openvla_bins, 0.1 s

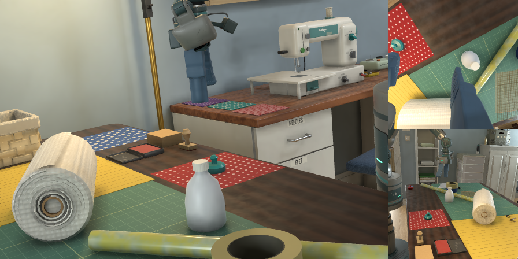R 12 -66 1037, 11 97 22, -19 24 -95, 90. Camera 405, -11 -97 -22

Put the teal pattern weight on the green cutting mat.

128 128 128 128 128 128 255
